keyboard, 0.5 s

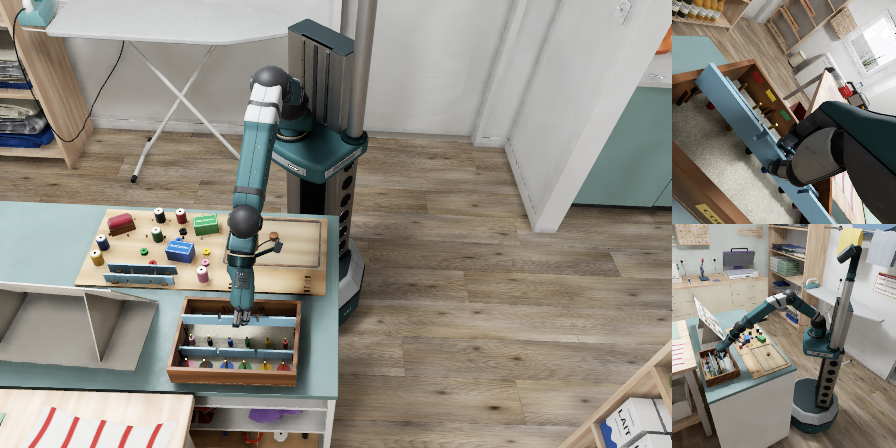R -168 1051 659, -16 98 -10, 9 -9 -99, 0, tips 16 40 124, 21 55 125, 4 54 125. Base. Camera 1133, 4 73 68, 100 -6 0

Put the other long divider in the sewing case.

> a1 f7
